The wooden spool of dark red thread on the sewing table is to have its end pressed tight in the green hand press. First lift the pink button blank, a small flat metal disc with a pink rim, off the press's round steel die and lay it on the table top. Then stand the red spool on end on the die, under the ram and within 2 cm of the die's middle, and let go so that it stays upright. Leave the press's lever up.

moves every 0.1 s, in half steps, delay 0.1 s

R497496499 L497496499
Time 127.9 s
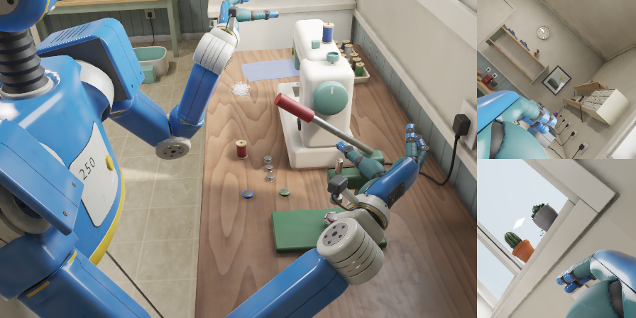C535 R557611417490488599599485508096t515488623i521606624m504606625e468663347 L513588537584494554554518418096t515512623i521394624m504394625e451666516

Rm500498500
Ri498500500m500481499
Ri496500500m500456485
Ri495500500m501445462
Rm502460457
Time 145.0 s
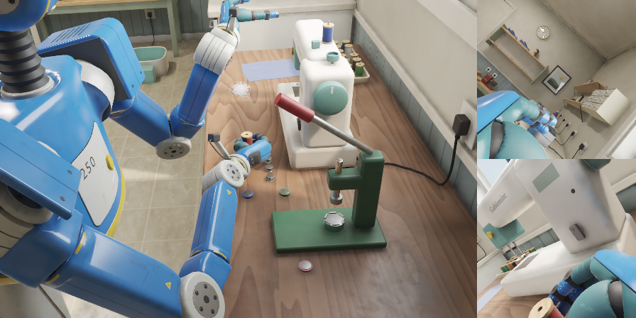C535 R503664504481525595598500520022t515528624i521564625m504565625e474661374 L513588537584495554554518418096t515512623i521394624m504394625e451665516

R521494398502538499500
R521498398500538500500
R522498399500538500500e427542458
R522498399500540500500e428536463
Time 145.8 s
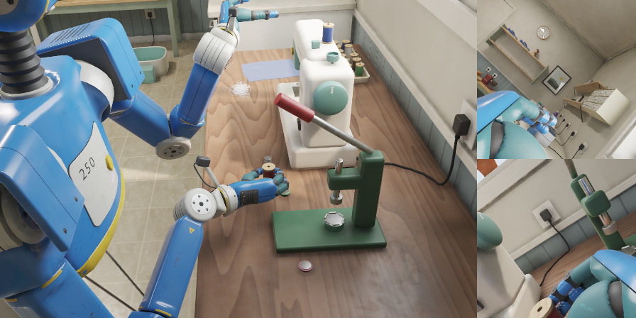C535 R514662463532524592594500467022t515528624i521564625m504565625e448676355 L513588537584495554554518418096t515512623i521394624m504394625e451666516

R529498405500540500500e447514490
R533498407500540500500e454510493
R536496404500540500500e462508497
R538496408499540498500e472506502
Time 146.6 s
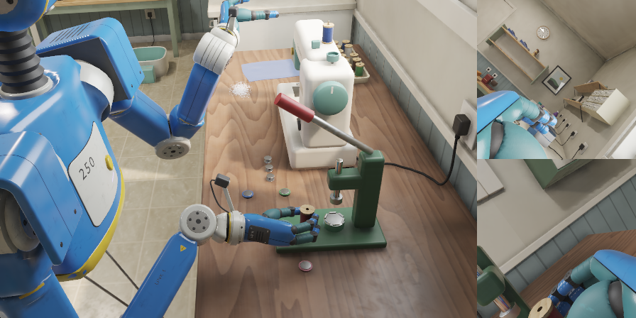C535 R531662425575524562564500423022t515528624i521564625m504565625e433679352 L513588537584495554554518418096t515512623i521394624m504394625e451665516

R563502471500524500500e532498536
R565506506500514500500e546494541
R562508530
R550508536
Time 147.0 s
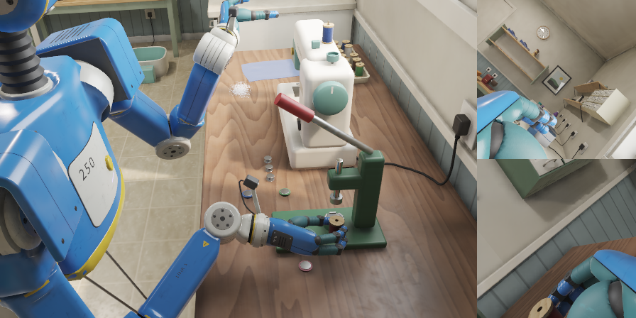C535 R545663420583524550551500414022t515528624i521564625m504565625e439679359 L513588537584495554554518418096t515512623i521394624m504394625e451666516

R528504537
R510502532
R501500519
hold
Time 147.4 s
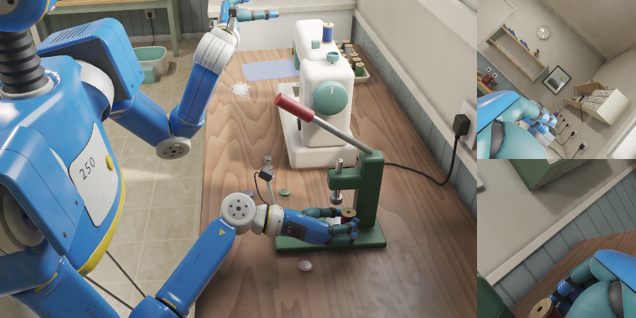C535 R550665428584524549551500414022t515528624i521564625m504565625e445678366 L513588537584495554554518418096t515512623i521394624m504394625e451666516

hold
R496496498
R495496503
R494498509
R492498510
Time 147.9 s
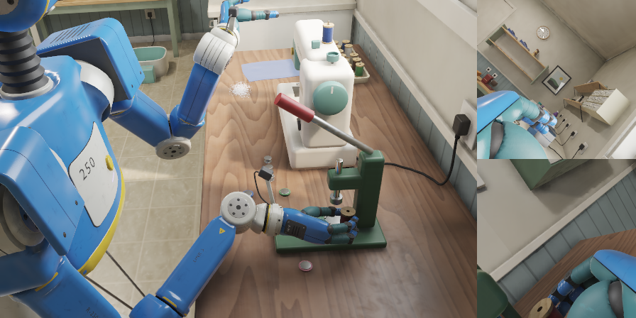C535 R550664428584524549551500414022t515528624i521564625m504565625e445677367 L513588537584495554554518418096t515512623i521394624m504394625e451666516

R494498509
R495500506
R495502503
R496502501
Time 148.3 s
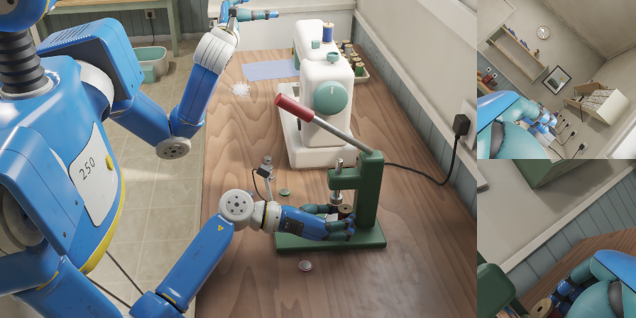C535 R549665430584524549551500414022t515528624i521564625m504565625e445677369 L513588537584495554554518418096t515512623i521394624m504394625e451666516

R497500502
R493498505
R491498508e504498502
R489496512
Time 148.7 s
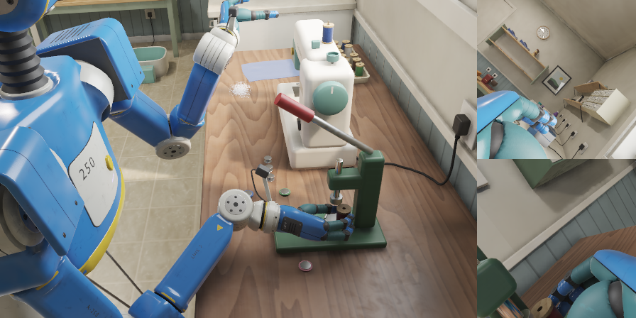C535 R549665431584524549551500414022t515528624i521564625m504565625e444678369 L513588537584495554554518418096t515512623i521394624m504394625e451666516

R488496518
R486496522
R485496520
R489496512
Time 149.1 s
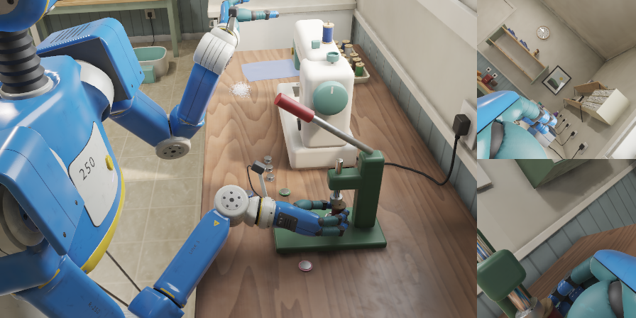C535 R547665435583524549551500414022t515528624i521564625m504565625e444677371 L513588537584495554554518418096t515512623i521394624m504394625e451665516

hold
hold
hold
R502496496500490500500
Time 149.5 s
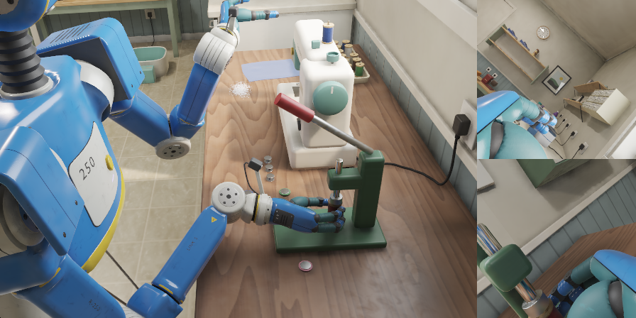C535 R546665437584524549551500414022t515528624i521564625m504565625e444677372 L513588537584495554554518418096t515512623i521394624m504394625e451665516

R504498495500478500500
R504498492500468500500
R503498491500462500500e516494425
R503498491500460500500e525488417
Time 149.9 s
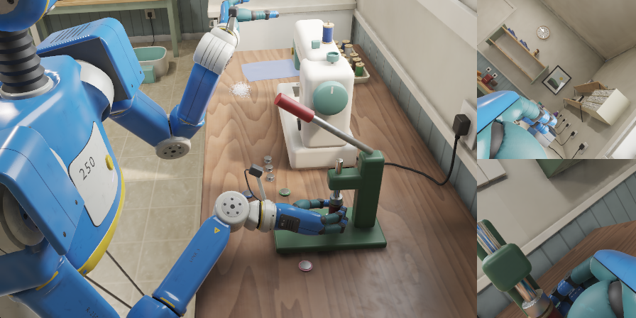C535 R546665436574525562564500423022t515528624i521564625m504565625e445678366 L513588537584495554554518418096t515512623i521394624m504394625e451665516

R503500493502460499500e529482419
R504502495502466499500
R504504495500472500500
R501502497500482500500
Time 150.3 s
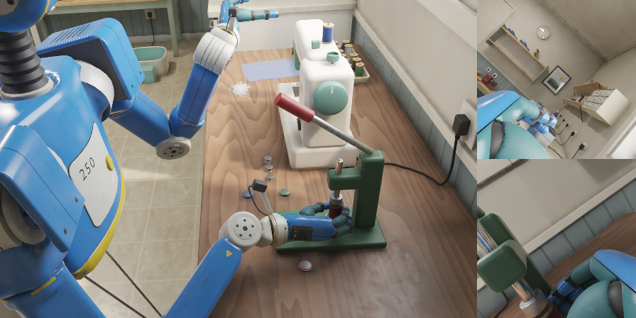C535 R547666436556524579581500442022t515528624i521564625m504565625e449675350 L513588537584495554554518418096t515512623i521394624m504394625e451666516

hold
hold
hold
Rt501510498i500493498m500497499
Rt499500500i500499500m500499500
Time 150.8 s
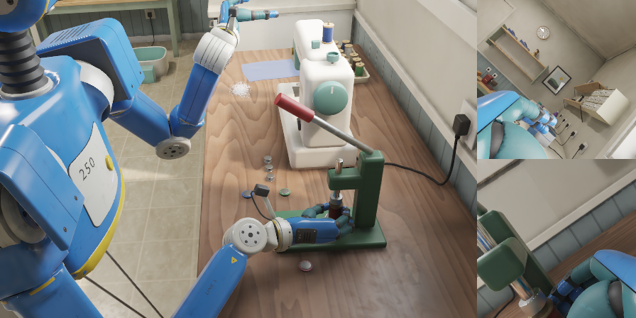C535 R546666436552524582585500447022t515528624i521564625m504565625e451673346 L513588537584495554554518418096t515512623i521394624m504394625e451666516

Rt500498500i500502500m500502500
Rt500496500i500504500m500505500
R499498498t500491500i500512500m500511500
Rt500490500i500512500m500510500
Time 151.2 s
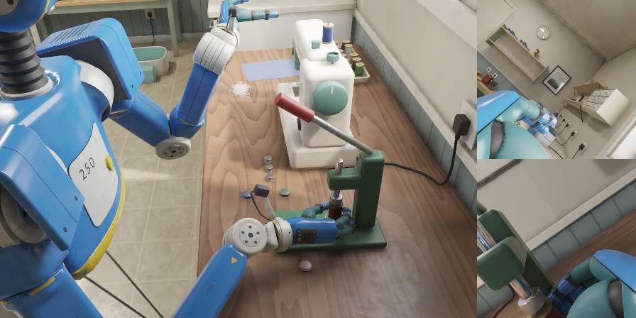C535 R546667436552524582584500446029t515524625i521567626m504568625e451673346 L513588537584495554554518418096t515512623i521394624m504394625e451666516

Rt500494500i500508500
Ri500502500
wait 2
R493496490
R482494474
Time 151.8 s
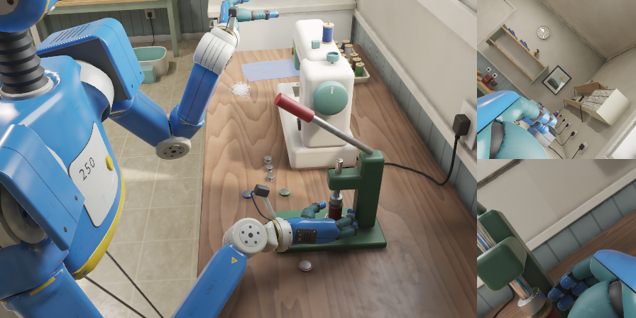C535 R547666436552524582584500446046t515516625i521577626m504577625e451673346 L513588537584495554554518418096t515512623i521394624m504394625e451666516

R471494459i500501500m500501500
R469492451e474494452
R467486445t500494500i500507500m500507500e474488445
R464476442i500506500m500506500e472486442
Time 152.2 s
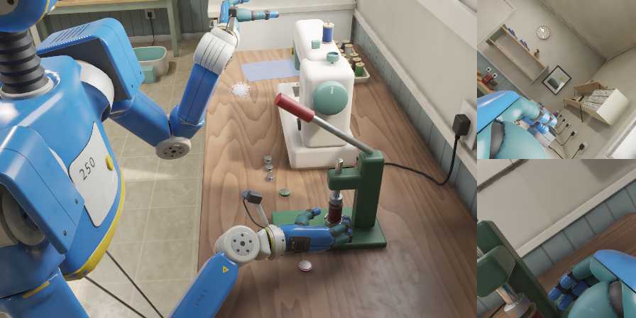C535 R542666429552524582584500446046t515516625i521577626m504577625e447673339 L513588537584495554554518418096t515512623i521394624m504394625e451666516

R461466437t500490500i500509500m500510500e469482438
R457458435t500490500i500509500m500509500e468476432
R459458438t500490500i500509500m500509500e471474437
R466466448t500491500i500508500m500508500e475476449
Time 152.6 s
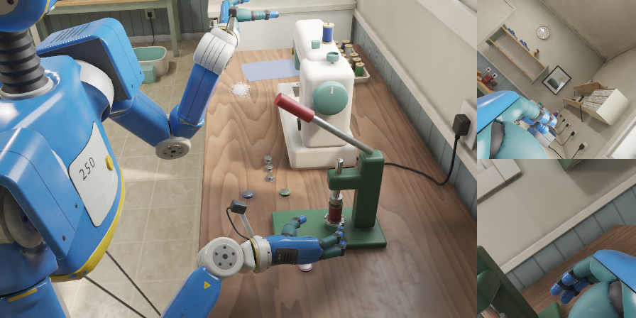C535 R534660417552524582584500446066t515507625i521588626m504588625e440669327 L513588537584495554554518418096t515512623i521394624m504394625e451665516

R477478467
R490488485
hold
R500496500
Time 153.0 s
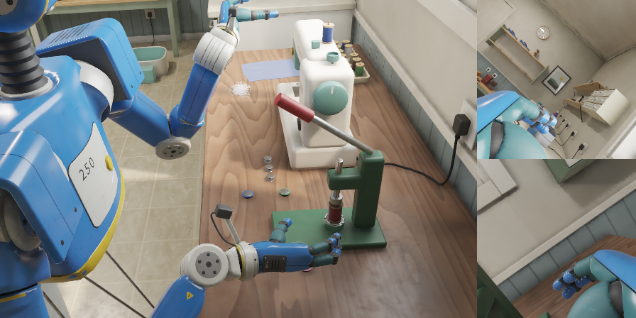C535 R530655410552524582584500446083t515498625i521595626m504596625e436665319 L513588537584494554554518418096t515512623i521394624m504394625e451666516

hold
hold
hold
hold
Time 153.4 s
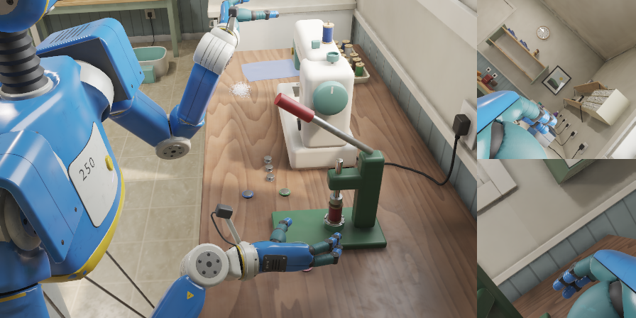C535 R530655410552524582584500446083t515497625i521595626m504596625e436665319 L513588537584495554554518418096t515512623i521394624m504394625e451666516

hold
hold
hold
hold
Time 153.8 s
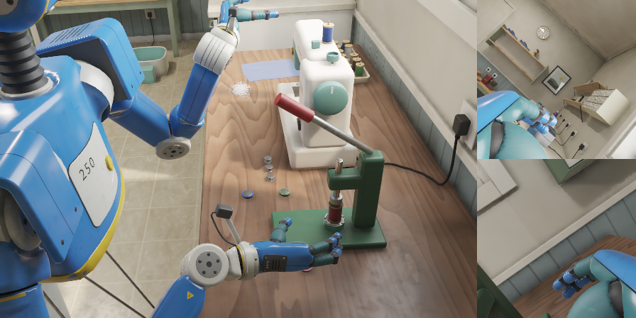C535 R530655410552524582584500446083t515497625i521595626m504596625e436665319 L513588537584495554554518418096t515512623i521394624m504394625e451666516

done
